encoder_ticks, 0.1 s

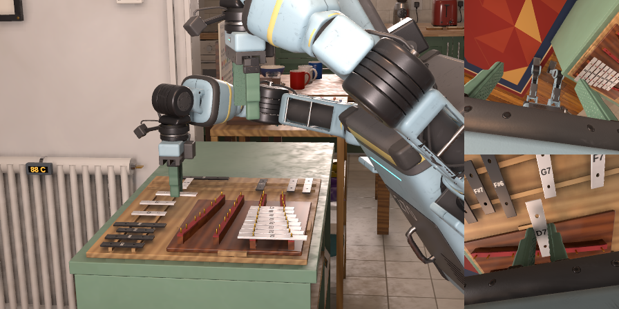R joints 129 52 -85 92 93 -100 59, 557 -322 89, 1 -1 -100, -31 -95 1, 19. L joints 165 25 -90 76 -55 115 -121, 471 146 366, 0 0 -100, 0 -100 0, 110. Torso joints 322. Base. Camera 679 1368 600, -14 -96 -25, -99 16 -3
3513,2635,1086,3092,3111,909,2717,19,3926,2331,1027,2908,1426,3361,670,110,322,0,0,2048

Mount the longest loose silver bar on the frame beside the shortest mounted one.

3532,2716,1089,3264,3155,901,2812,0,3931,2328,1028,2901,1426,3366,668,110,318,0,0,2048
